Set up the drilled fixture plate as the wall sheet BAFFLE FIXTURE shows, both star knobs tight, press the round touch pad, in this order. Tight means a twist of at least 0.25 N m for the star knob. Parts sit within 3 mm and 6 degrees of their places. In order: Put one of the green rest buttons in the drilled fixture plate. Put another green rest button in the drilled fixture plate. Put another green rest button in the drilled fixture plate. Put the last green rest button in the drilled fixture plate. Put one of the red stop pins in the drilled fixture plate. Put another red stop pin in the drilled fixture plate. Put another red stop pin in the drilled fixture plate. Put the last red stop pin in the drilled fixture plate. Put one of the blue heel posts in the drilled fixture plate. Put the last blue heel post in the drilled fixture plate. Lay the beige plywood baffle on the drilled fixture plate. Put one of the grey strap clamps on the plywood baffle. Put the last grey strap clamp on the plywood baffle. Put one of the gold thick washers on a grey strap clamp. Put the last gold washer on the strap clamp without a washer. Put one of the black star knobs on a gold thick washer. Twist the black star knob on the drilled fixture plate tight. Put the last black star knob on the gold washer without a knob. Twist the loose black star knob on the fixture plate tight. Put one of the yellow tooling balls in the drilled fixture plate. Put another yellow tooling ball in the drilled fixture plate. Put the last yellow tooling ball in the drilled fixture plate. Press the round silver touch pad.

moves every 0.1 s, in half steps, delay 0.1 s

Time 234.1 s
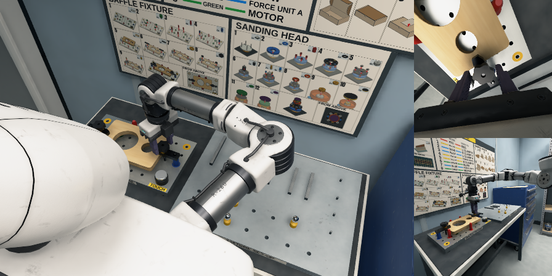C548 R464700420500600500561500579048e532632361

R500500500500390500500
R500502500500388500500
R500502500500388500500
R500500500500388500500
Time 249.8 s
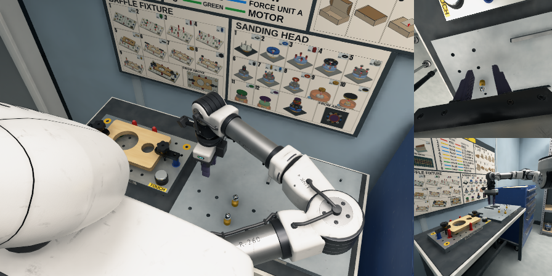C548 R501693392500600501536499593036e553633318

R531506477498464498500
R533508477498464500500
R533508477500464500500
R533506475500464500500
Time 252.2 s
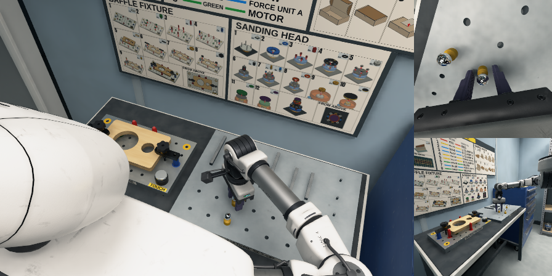C548 R519715379500600500463500593036e555649296

hold
R500500500502500500472
hold
hold
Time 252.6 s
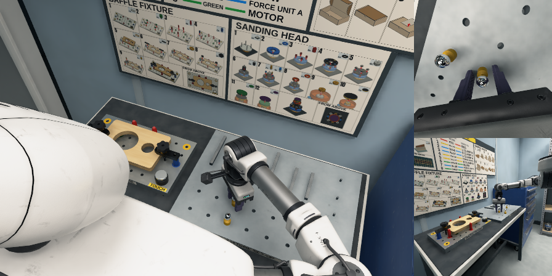C548 R519716379500600500463500593036e555650296

hold
hold
hold
R500498500
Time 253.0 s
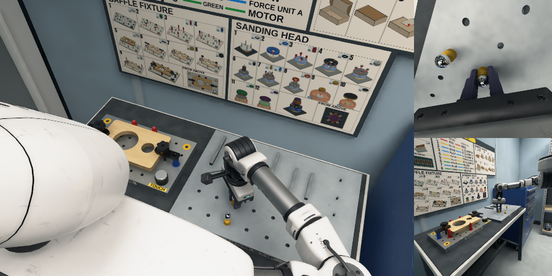C548 R519716379500600501463499593019e555650296

R500484500
R500466500
R498444500
R496428500e498470504
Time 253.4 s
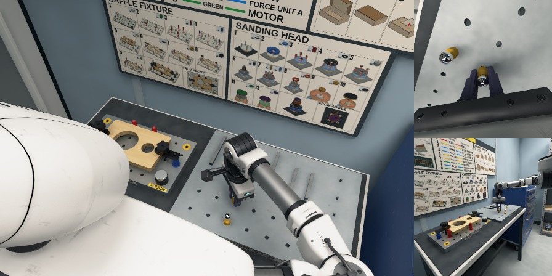C548 R519711379500600501463499593019e555648296

R488410506e498464514
R476404519
R455418537
R433444552
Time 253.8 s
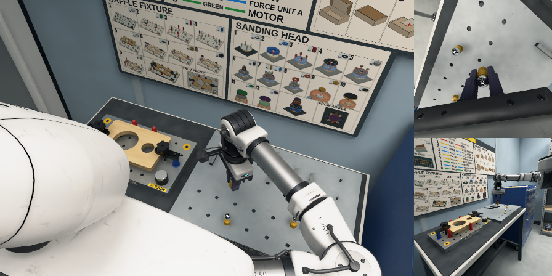C548 R515693382500600501464499593019e555640298

R420470564
R414488566
R412500568500500500500
R412502572
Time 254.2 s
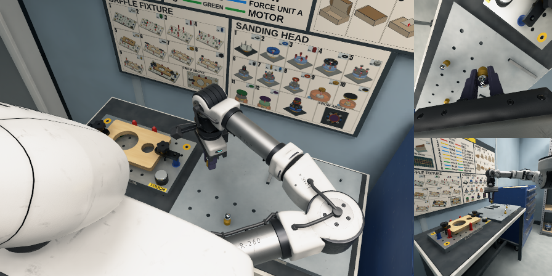C548 R498687395501600500463500593019e552634319

R412502572
R414502568
R412502566
R412500566
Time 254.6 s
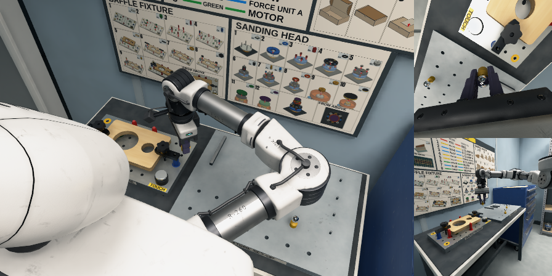C548 R480687410501600500463500593019e544632342

R412498566
R416496566
R414496568
R414498570
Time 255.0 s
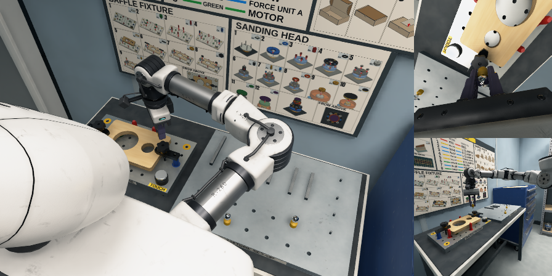C548 R462687424501600500463500593019e531631361

R412498570
R410498568
R410498568
R414498568
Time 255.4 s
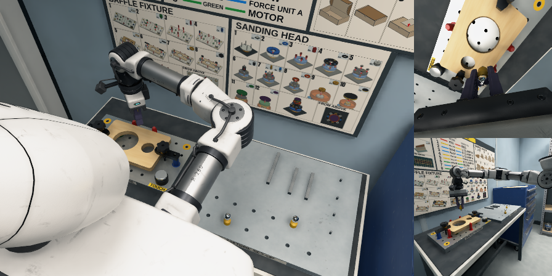C548 R443687438501600500464500593019e513631377

R416498570
R416500570
R414504570
R414510568
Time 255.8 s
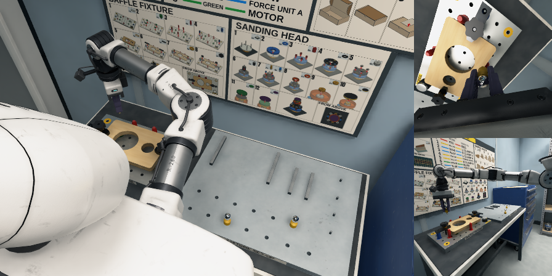C548 R425687453501600500464501593019e490632387

R424530560
R439554550
R461568535
R481570521
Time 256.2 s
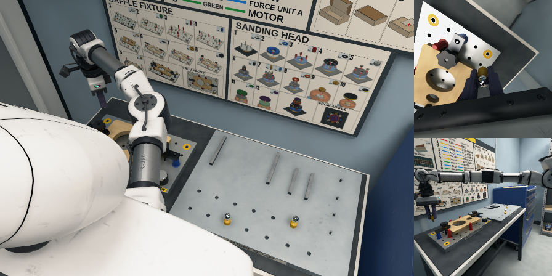C548 R410694464500600500464500593019e465638392

R494562510
R500552506
R500538502
R502524500
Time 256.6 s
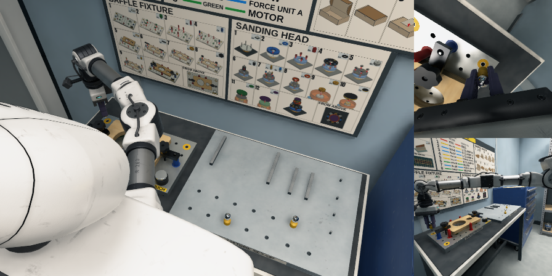C548 R408707467501600500463500593019e460645392

hold
R500504500
hold
hold
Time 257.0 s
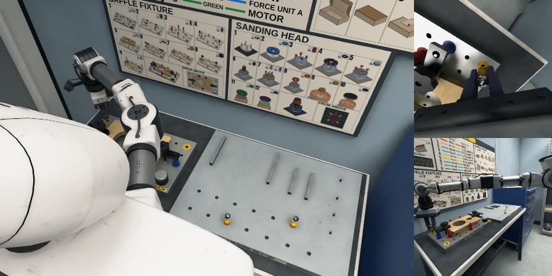C548 R408709466500600500463500593019e460646392

hold
R502500500
R502504500
R500508500
R500510500
R500510500
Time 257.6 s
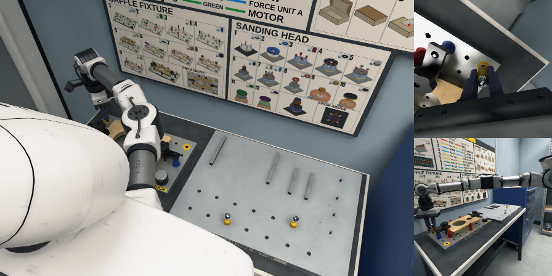C548 R408710466500600500463500593019e460647392

R500512500
R500512500
R498512500
R498510500
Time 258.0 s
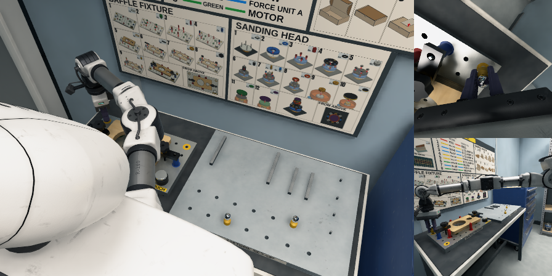C548 R408712466501600501463500593019e460648392

R498512500
R498512500
hold
hold
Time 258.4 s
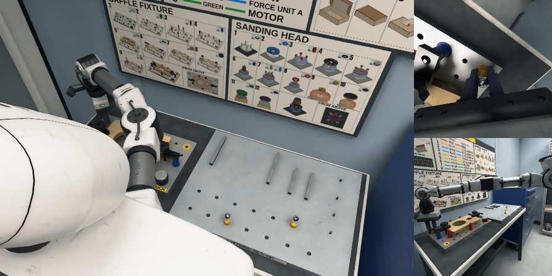C548 R408715467501600500464500593019e459649392

R498500500500500500515
hold
hold
hold
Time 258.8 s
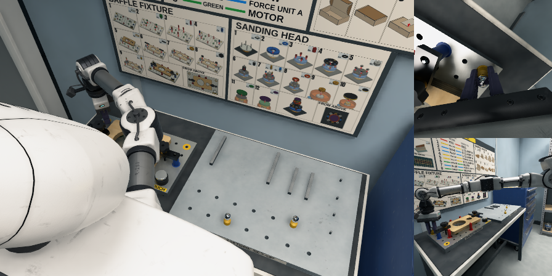C548 R408715466501600500463500593026e459649392

hold
R502500500
hold
R500486500
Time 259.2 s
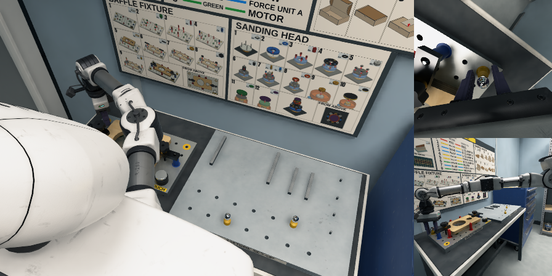C548 R408715466501600500463500593034e459649392

R500470502
R500444502
R500426500
R508408490
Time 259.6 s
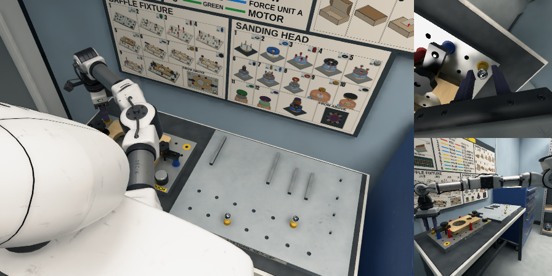C548 R408707467501600501463500593034e459646392

R521404477500500500505
R541418459
R558440440
R572468428
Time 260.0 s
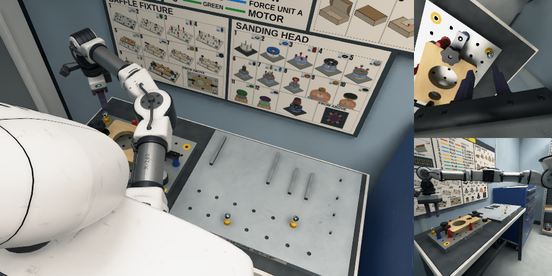C548 R414689461501600501463499593034e469636391

R580486424498500500505
R582500422498500500497
R582502420
R582504420
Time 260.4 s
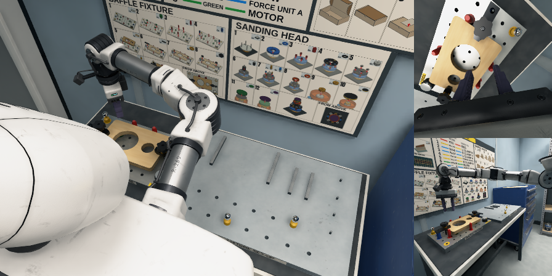C548 R430686445501600502463499593039e495631385

R582504422e603504445
R580502422
R580502420
R580498420
